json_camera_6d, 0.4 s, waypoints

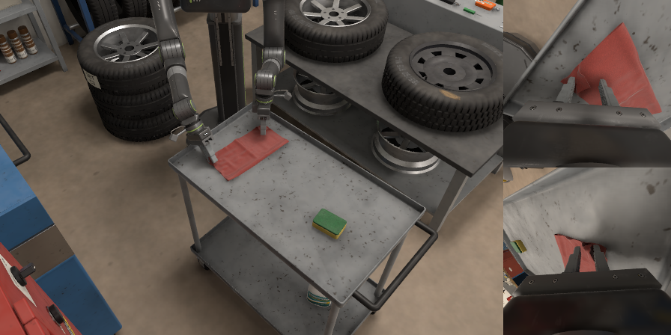R -147 -32 1609, 43 83 35, -54 -7 84, 24. L 47 -156 1709, -1 77 63, -7 63 -77, 46. Camera 2001, -3 -66 -76
{"right": {"position": [-0.147, -0.032, 1.609], "rotation": [-0.721, 0.549, -0.423, -0.542, -0.066, 0.838], "gripper": 0.024}, "left": {"position": [0.047, -0.156, 1.709], "rotation": [0.998, 0.052, -0.046, -0.068, 0.633, -0.771], "gripper": 0.046}}

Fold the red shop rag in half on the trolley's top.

{"right": {"position": [-0.154, -0.045, 1.603], "rotation": [-0.719, 0.550, -0.424, -0.544, -0.066, 0.837], "gripper": 0.024}, "left": {"position": [0.044, -0.157, 1.715], "rotation": [0.998, 0.035, -0.048, -0.059, 0.716, -0.696], "gripper": 0.046}}
